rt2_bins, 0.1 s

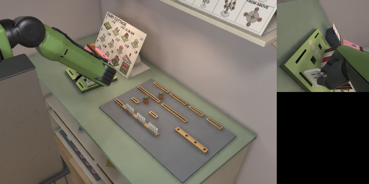R 378 -515 897, 1 -47 -88, 100 -6 5, 0, tips 16 41 124, 16 57 125, 7 45 63, -10 43 55. Base. Camera -804 22 1859, 61 -46 -64, -59 -81 1

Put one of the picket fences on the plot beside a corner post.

0 128 128 128 128 128 128 255 128 128 128 128 128 128 128 128 128 128 128 128 128 128 128
